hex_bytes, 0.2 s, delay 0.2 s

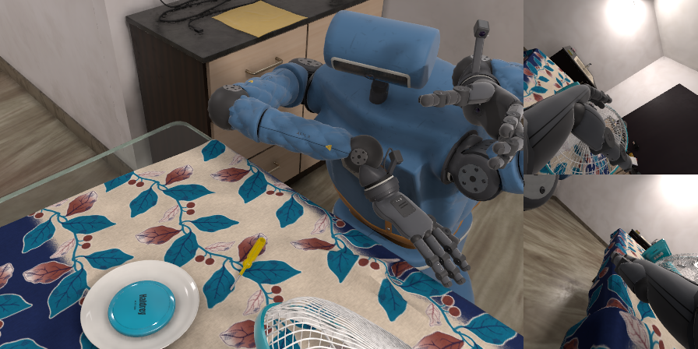R 286 729 661, 12 98 -16, 61 -20 -77, 27, tips 58 103 74, 33 142 97, 6 152 103, -22 144 97. L 266 364 573, -79 -14 -60, -60 0 80, 96, tips 17 13 122, 29 -106 124, 6 -107 125, -18 -107 121. Camera 1501, 0 62 78, 100 0 0

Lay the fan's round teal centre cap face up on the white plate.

743648761800800800BCC8008008008008008008007FD8038008008007FD800804800800800000800800800800800800800800800800800800
